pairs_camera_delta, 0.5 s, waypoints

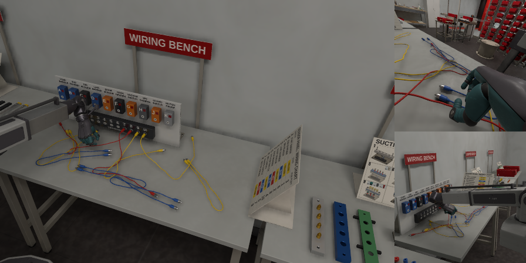R -523 61 1560, 39 73 56, 6 58 -81, 10, tips 18 27 104, 17 69 105, 7 36 87, -9 31 78, -18 32 70. Base. Camera 1047, 6 -81 -58

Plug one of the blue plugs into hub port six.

position x=+13 y=+10 z=+4 rotation rx=+0.1 ry=-0.8 rz=-0.6 grip=-5 thumb thumb_x=+0 thumb_y=+4 thumb_z=-1 index index_x=+1 index_y=-4 index_z=-1 middle middle_x=+0 middle_y=-1 middle_z=-3 ring ring_x=+0 ring_y=-1 ring_z=-3 little little_x=+1 little_y=+0 little_z=-2 | base forward=+0 left=+0 turn_left=+0.0
